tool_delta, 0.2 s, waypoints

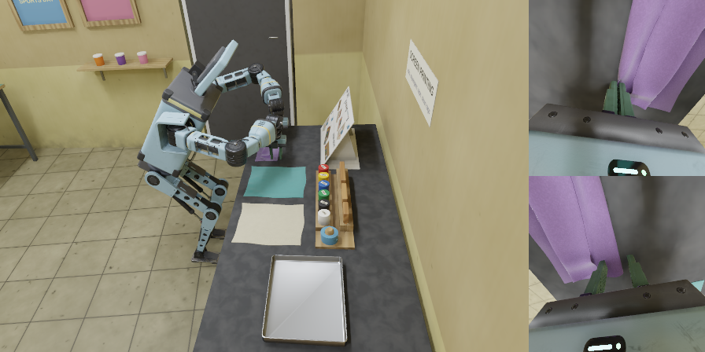R -30 1098 1715, -1 100 0, 99 1 -12, 36. L -8 1098 1906, 1 100 -1, -99 1 12, 2. Base. Camera 1112, -5 58 81, 100 9 0

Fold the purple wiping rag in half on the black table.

R500501504499499501499 L500500503499500500498 B500500500
